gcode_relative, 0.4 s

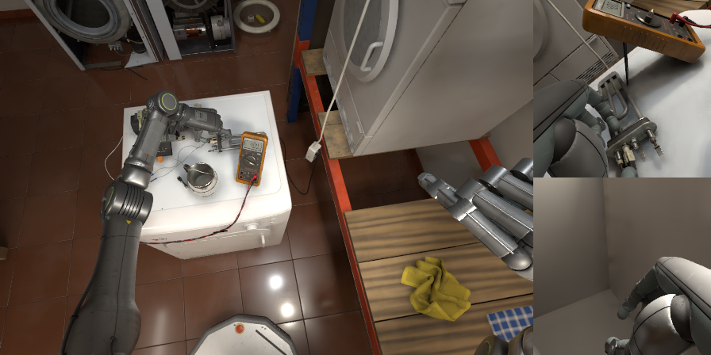R 578 60 663, 30 88 -36, -51 47 72, 14, tips 18 33 148, 18 79 149, 7 52 88, -12 48 78, -25 47 71. L 695 621 24, 3 -3 -100, -67 74 -4, 33, tips 18 -21 134, 18 -91 136, 8 -53 75, -12 -51 66, -26 -50 61. Camera 372 153 965, 31 22 -93, 59 -81 1

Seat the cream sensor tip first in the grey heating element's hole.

T1 G91 G1 X0.0 Y0.0 Z0.0 A0.0 B0.0 C0.0 S13.9
T2 G91 G1 X-2.1 Y1.9 Z-0.5 A-0.3 B-0.1 C-0.1 S36.4
T2 M100 (thumb) 0.5 1.4 0.7
T2 M100 (middle) 0.0 1.0 9.5
T2 M100 (ring) 0.4 2.0 5.6
T2 M100 (little) 0.6 2.6 7.9
